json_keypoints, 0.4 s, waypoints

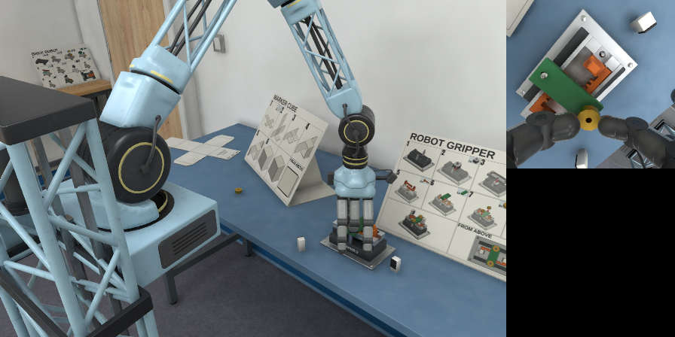R 539 -224 96, 0 0 -100, -85 -53 -1, 17, tips 0 -23 159, 30 95 176, 0 17 161, -30 94 176. Base. Camera -289 -628 717, 67 60 -44, 64 -77 -6
{"arm": {"points": [538.2, -224.5, 216.4, 554.2, -214.1, 96.5, 523.1, -233.7, 96.3], "thumb": [0.0, -22.6, 158.7], "index": [30.3, 94.6, 176.1], "middle": [0.0, 17.4, 160.9], "ring": [-30.3, 94.5, 175.9]}, "base": [0.0, 0.0, 0.000]}

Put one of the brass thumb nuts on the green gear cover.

{"arm": {"points": [539.1, -221.0, 214.3, 550.0, -223.9, 94.3, 528.9, -218.1, 94.2], "thumb": [0.0, -11.8, 152.6], "index": [30.3, 95.3, 176.1], "middle": [0.0, -0.6, 151.2]}}
